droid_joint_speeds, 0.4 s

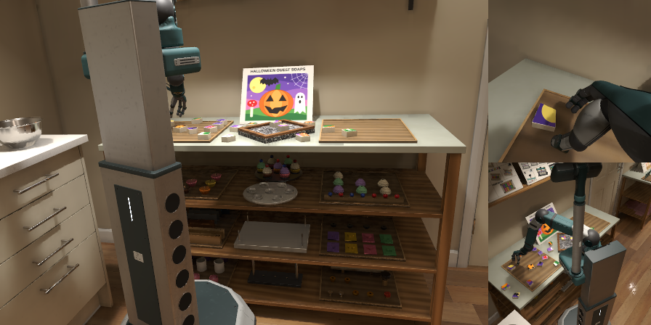R joints -42 69 92 -21 38, 499 434 70, -14 37 -92, 98 21 -6, 57, tips 15 11 124, 21 83 126, 4 83 126. Torso joints 876. Base. Camera -831 -954 402, 77 56 -31, 57 -82 -6

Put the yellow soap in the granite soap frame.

[-0.02, 0.02, -0.05, 0.03, 0.00, 0.40, 0.000, 0.000, 0.000, 0.000, 0.000, 0.000, 0.000, 0.000, 0.000, 0.000, 0.000, 0.000, 0.000]
